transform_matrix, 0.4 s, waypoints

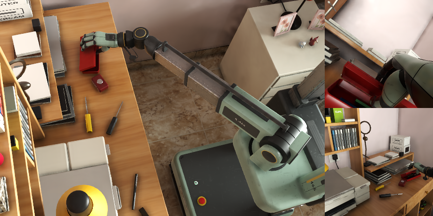R 628 -611 817, 68 -14 -72, 70 -15 69, 34, tips 15 23 124, 21 71 125, 4 72 125, -12 72 122. Camera 716 258 2142, -22 -37 -90, -95 27 12
matrix: 0.204 0.704 0.680 0.628 0.979 -0.145 -0.144 -0.611 -0.003 0.695 -0.719 0.817; gripper: 0.034; thumb: 0.015 0.023 0.124; index: 0.021 0.071 0.125; middle: 0.004 0.072 0.125; ring: -0.012 0.072 0.122

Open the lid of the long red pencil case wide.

matrix: 0.169 0.715 0.678 0.632 0.985 -0.104 -0.136 -0.612 -0.027 0.691 -0.722 0.817; gripper: 0.009; thumb: 0.015 0.036 0.124; index: 0.021 0.058 0.125; middle: 0.004 0.057 0.125; ring: -0.012 0.061 0.122
